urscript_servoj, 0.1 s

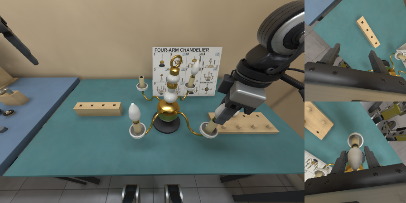R joints 127 60 -110 133 -69 87 10, 306 -206 234, 1 0 -100, -87 50 -1, 45. L joints 134 73 -99 112 -76 110 -101, 365 353 356, 20 8 -98, 64 -77 7, 76. Torso joints 363. Base. Head 0 46. Camera 121 0 477, 70 0 -72, 0 -100 0
servoj([2.2082, 1.0486, -1.9127, 2.3268, -1.2059, 1.5175, 0.1704]) # right
rq_move(150) # right
servoj([2.3428, 1.2795, -1.7215, 1.9628, -1.3311, 1.9221, -1.7564]) # left
rq_move(79) # left
set_torso([0.363])
set_base([0.000, 0.000, 0.0000])
set_head([-0.0015, 0.7998])

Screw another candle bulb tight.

servoj([2.1749, 1.0560, -1.8789, 2.3256, -1.2119, 1.5304, -0.2980]) # right
servoj([2.3417, 1.2813, -1.7220, 1.9646, -1.3322, 1.9208, -1.7565]) # left
set_base([0.000, 0.000, 0.0001])
set_head([0.0007, 0.7969])
